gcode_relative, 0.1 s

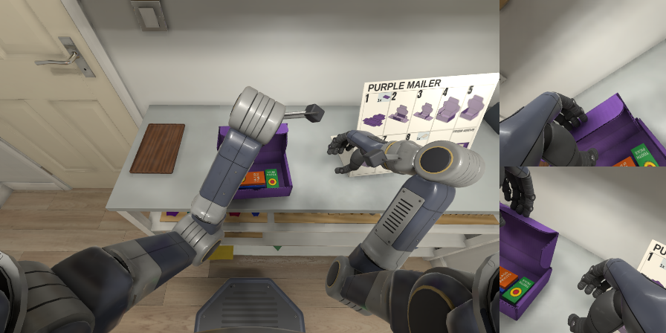R 436 -229 969, 13 30 -95, 98 12 18, 40, tips 15 19 124, 21 74 125, 4 74 125, -12 75 121, -28 77 109. L 489 -27 1012, 15 -4 -99, -99 -7 -15, 43, tips 16 -18 124, 21 -76 125, 4 -76 125, -12 -77 122, -28 -79 109. Base. Head 0 55. Camera 105 -1 1415, 57 0 -82, 0 -100 0

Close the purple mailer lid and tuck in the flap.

T1 G91 G1 X-0.3 Y-0.1 Z0.1 A0.0 B0.0 C0.0 S40.2
T2 G91 G1 X-6.0 Y-0.2 Z-7.0 A0.2 B-3.8 C0.0 S44.0
T2 M100 (thumb) -1.2 0.9 0.0
